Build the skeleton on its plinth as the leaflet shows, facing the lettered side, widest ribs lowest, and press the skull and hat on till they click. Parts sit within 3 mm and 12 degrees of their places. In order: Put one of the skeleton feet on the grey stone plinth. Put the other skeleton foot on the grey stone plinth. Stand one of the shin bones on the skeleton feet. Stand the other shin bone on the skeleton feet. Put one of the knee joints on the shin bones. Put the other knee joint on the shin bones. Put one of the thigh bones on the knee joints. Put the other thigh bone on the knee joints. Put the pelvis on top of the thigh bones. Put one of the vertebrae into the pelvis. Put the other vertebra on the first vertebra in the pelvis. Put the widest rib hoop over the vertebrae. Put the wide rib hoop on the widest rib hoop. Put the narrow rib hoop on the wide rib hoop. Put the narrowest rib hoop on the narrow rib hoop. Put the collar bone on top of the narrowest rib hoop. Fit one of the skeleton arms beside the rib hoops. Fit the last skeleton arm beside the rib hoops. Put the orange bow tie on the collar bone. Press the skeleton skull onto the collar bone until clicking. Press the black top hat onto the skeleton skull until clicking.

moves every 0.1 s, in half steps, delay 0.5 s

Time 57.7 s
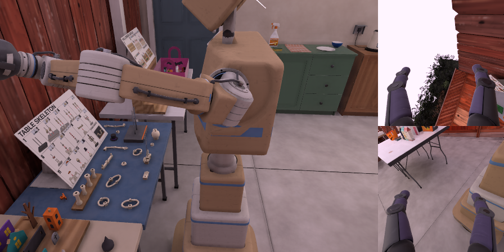C532 R569666532561550439422526443126t500426646i500574647e551586592 L377529366442458430461590479126t500574646i500426647e460542361

L527488438509500480500
L530490432508500483500
L533492428509498485500
L533496425509498487500e516542469
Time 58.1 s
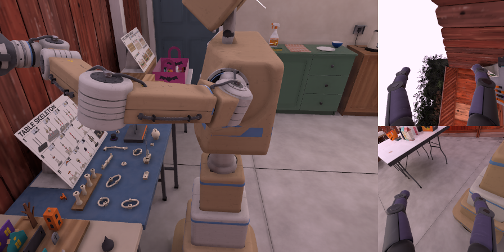C532 R569666532561550439422526443126t500426646i500574647e551586592 L380530356435480426484598488126t500574646i500426647e463548350

L537502423510498489500e516546473
L538508422510498489500
L539512423511498491500
L539518423514496492500
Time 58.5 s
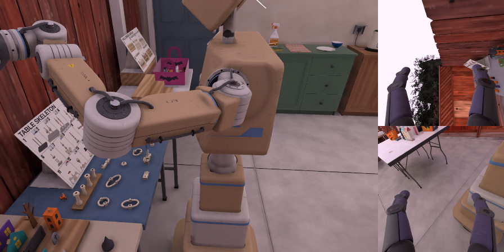C532 R569666532561550439422526443126t500426646i500574647e551586592 L386528343433495426499600495126t500574646i500426647e467556341

L539524426514496492500
R502498499 L538530432513498494500
L537536434514498496500
L538540436516498495500
